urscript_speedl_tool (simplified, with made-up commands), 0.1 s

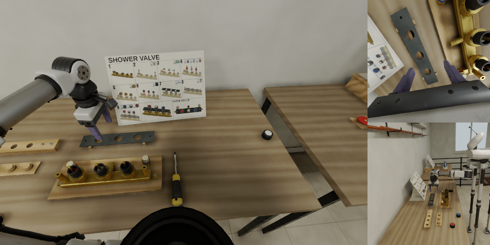R -289 434 380, 0 100 0, -7 0 -100, 73. Base. Head -6 47. Camera 559, 0 73 68, 100 0 0

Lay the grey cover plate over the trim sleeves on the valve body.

speedl(in_tool([0.033, -0.088, 0.092, -0.02, 0.00, -0.43]), a=5)
rq_move(85)
set_base([0.000, 0.000, 0.00])
set_head([0.00, 0.00])
